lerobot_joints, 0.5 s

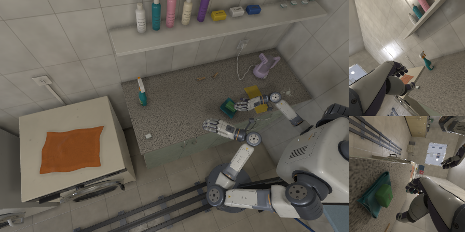R joints -19 16 18 115 -107 62 51, 443 -276 115, 82 1 -57, -1 100 0, 73, tips 15 3 125, 21 91 126, 4 91 126, -12 91 121, -27 90 109. L joints 34 25 -64 132 -29 -106 67, 489 95 288, 54 14 -83, -80 -20 -56, 40, tips 25 -38 125, 21 -93 125, 4 -93 126, -12 -94 122, -28 -95 107. Torso joints 917. Base. Camera 477 565 1196, 20 -38 -90, -77 -63 10
{"right_j1.pos": -19.5, "right_j2.pos": 16.3, "right_j3.pos": 17.8, "right_j4.pos": 114.9, "right_j5.pos": -106.9, "right_j6.pos": 62.4, "right_j7.pos": 51.5, "right_grip.pos": 76, "right_thumb_x.pos": 15.4, "right_thumb_y.pos": 2.7, "right_thumb_z.pos": 124.5, "right_index_x.pos": 21.4, "right_index_y.pos": 90.7, "right_index_z.pos": 125.6, "right_middle_x.pos": 4.1, "right_middle_y.pos": 90.7, "right_middle_z.pos": 125.5, "right_ring_x.pos": -12.2, "right_ring_y.pos": 91.1, "right_ring_z.pos": 121.4, "right_little_x.pos": -27.0, "right_little_y.pos": 89.8, "right_little_z.pos": 108.9, "left_j1.pos": 33.9, "left_j2.pos": 24.9, "left_j3.pos": -64.4, "left_j4.pos": 132.1, "left_j5.pos": -29.2, "left_j6.pos": -105.8, "left_j7.pos": 66.6, "left_grip.pos": 41, "left_thumb_x.pos": 24.9, "left_thumb_y.pos": -38.3, "left_thumb_z.pos": 124.8, "left_index_x.pos": 21.1, "left_index_y.pos": -92.9, "left_index_z.pos": 125.1, "left_middle_x.pos": 4.1, "left_middle_y.pos": -92.8, "left_middle_z.pos": 125.5, "left_ring_x.pos": -12.4, "left_ring_y.pos": -93.9, "left_ring_z.pos": 121.7, "left_little_x.pos": -27.7, "left_little_y.pos": -94.8, "left_little_z.pos": 107.1, "t1.pos": 917.2, "forward.pos": 0.0, "left.pos": 0.0, "turn_left.pos": 0.0}

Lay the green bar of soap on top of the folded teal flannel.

{"right_j1.pos": -22.7, "right_j2.pos": 17.3, "right_j3.pos": 21.6, "right_j4.pos": 124.5, "right_j5.pos": -106.7, "right_j6.pos": 65.9, "right_j7.pos": 58.4, "right_grip.pos": 76, "right_thumb_x.pos": 15.4, "right_thumb_y.pos": 3.0, "right_thumb_z.pos": 124.5, "right_index_x.pos": 21.3, "right_index_y.pos": 90.9, "right_index_z.pos": 125.6, "right_middle_x.pos": 4.2, "right_middle_y.pos": 90.9, "right_middle_z.pos": 125.5, "right_ring_x.pos": -12.1, "right_ring_y.pos": 90.4, "right_ring_z.pos": 121.8, "right_little_x.pos": -27.8, "right_little_y.pos": 93.3, "right_little_z.pos": 107.4, "left_j1.pos": 33.9, "left_j2.pos": 24.9, "left_j3.pos": -64.5, "left_j4.pos": 132.1, "left_j5.pos": -29.3, "left_j6.pos": -105.8, "left_j7.pos": 66.7, "left_grip.pos": 41, "left_thumb_x.pos": 25.1, "left_thumb_y.pos": -38.4, "left_thumb_z.pos": 124.5, "left_index_x.pos": 21.0, "left_index_y.pos": -93.0, "left_index_z.pos": 125.1, "left_middle_x.pos": 4.1, "left_middle_y.pos": -93.0, "left_middle_z.pos": 125.5, "left_ring_x.pos": -12.4, "left_ring_y.pos": -94.1, "left_ring_z.pos": 121.6, "left_little_x.pos": -27.7, "left_little_y.pos": -95.3, "left_little_z.pos": 107.2, "t1.pos": 917.6, "forward.pos": 0.0, "left.pos": 0.0, "turn_left.pos": 0.0}
